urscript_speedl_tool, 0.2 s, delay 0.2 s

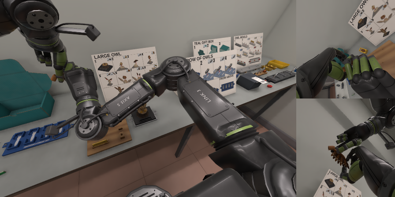R -250 205 351, -34 24 91, -18 -96 19, 11, tips 18 28 107, 18 63 108, 6 45 63, -10 43 56, -22 41 51. L -296 188 322, -30 95 -11, 44 4 -90, 31, tips 15 -24 124, 24 -70 125, 6 -70 125, -10 -40 66, -21 -39 59. Base. Camera 505, 0 68 74, 100 0 0

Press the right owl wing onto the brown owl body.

speedl(in_tool([0.000, 0.000, 0.000, 0.00, 0.00, 0.00]), a=5) # right
rq_move(255) # right
set_thumb([0.000, 0.000, 0.000]) # right
set_index([0.000, 0.000, 0.000]) # right
set_middle([0.000, 0.000, 0.000]) # right
set_ring([0.000, 0.000, 0.000]) # right
set_little([0.000, 0.000, 0.000]) # right
speedl(in_tool([0.000, 0.000, 0.000, 0.00, 0.00, 0.00]), a=5) # left
rq_move(211) # left
set_thumb([0.001, -0.013, 0.000]) # left
set_index([0.000, 0.021, 0.000]) # left
set_middle([0.000, 0.019, 0.000]) # left
set_ring([0.000, 0.000, 0.000]) # left
set_little([0.000, 0.000, 0.000]) # left
set_base([0.000, 0.000, 0.00])
